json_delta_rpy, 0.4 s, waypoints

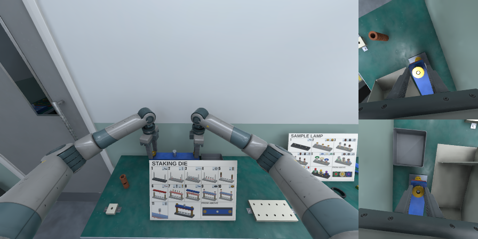R 653 -106 978, -1 0 -100, -100 7 0, 32. L 659 152 978, 0 0 -100, 96 -28 0, 50. Base. Camera 147 -1 1553, 84 -1 -55, -1 -100 0

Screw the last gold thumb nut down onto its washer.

{"right": {"position": {"x": 0.2, "y": 0.2, "z": 0.0}, "rotation": {"roll": 0.0, "pitch": 0.0, "yaw": 0.1}, "grip": 0.39}, "left": {"position": {"x": 0.1, "y": 0.0, "z": -0.1}}, "base": {"forward": -0.1, "left": 0.0, "turn_left": 0.0}}
